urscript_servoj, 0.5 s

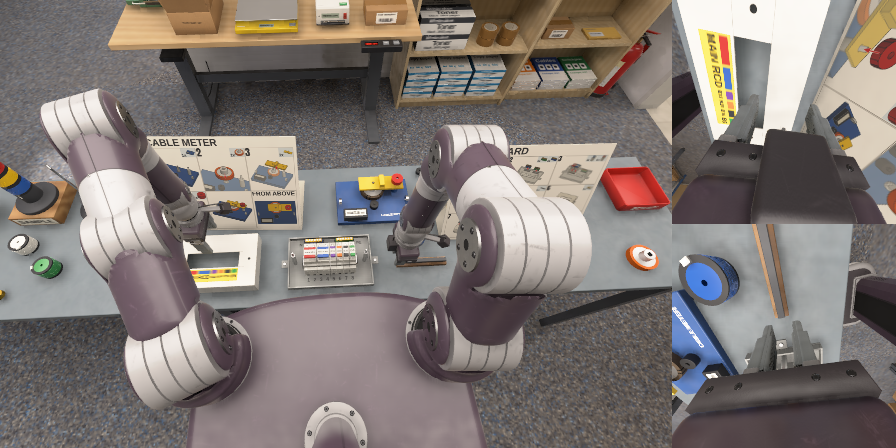R joints 5 20 78 79 1 4 -94, 319 -209 70, 0 0 -100, -100 3 0, 25. L joints 21 67 -8 113 -1 8 67, 409 325 95, 0 0 -100, 100 -4 0, 68. Torso joints 845. Base. Camera 6 -4 901, 46 -4 -89, -8 -100 0
servoj([0.0816, 0.3457, 1.3620, 1.3701, 0.0181, 0.0630, -1.6356]) # right
rq_move(186) # right
servoj([0.3725, 1.1709, -0.1448, 1.9726, -0.0093, 0.1417, 1.1706]) # left
rq_move(69) # left
set_torso([0.845])
set_base([0.000, 0.000, 0.0000])

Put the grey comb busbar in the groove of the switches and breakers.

servoj([0.0832, 0.4576, 1.4258, 1.2040, 0.0072, 0.0544, -1.6351]) # right
servoj([0.3723, 1.1749, -0.1532, 1.9767, -0.0112, 0.1416, 1.1721]) # left
